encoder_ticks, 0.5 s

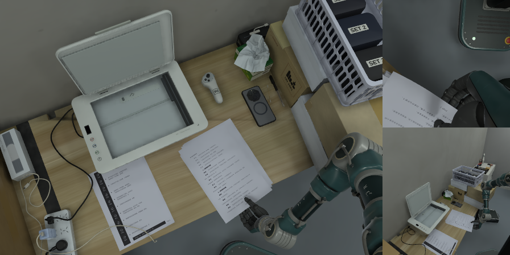R joints 3 54 -79 100 -10 -58 -56, 232 -296 766, 70 -51 -50, -41 30 -86, 24, tips 15 28 124, 21 67 125, 4 67 125, -12 65 122, -28 67 109. Torso joints 900. Camera 403 -109 1913, 10 -31 -94, -93 -36 2
2078,2657,1153,3183,1935,1383,1411,24,15,28,124,21,67,125,4,67,125,-12,65,122,-28,67,109,900

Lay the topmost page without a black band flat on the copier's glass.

2077,2660,1153,3191,1935,1378,1410,11,15,34,124,21,59,125,4,60,125,-12,58,122,-28,60,109,900
